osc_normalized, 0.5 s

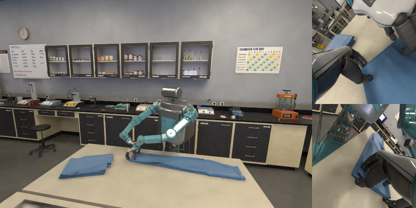R 438 -166 18, -6 10 -99, -51 85 12, 38, tips 15 19 124, 21 72 125, 4 72 125. L 542 -95 16, -4 5 -100, -59 81 6, 38, tips 15 -19 124, 21 -73 125, 4 -71 125. Base. Camera 1293 959 778, -70 -69 -18, -70 71 1

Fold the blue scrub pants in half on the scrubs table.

[-0.017, 0.032, -0.004, 0.049, 0.036, -0.005, 0.69, -0.001, 0.016, 0.002, 0.000, -0.038, 0.000, 0.000, -0.046, 0.000, -0.016, 0.023, 0.003, 0.034, 0.029, -0.002, 0.51, -0.002, -0.030, 0.001, 0.000, 0.029, 0.001, 0.000, 0.045, 0.001, 0.000, 0.000, 0.000]
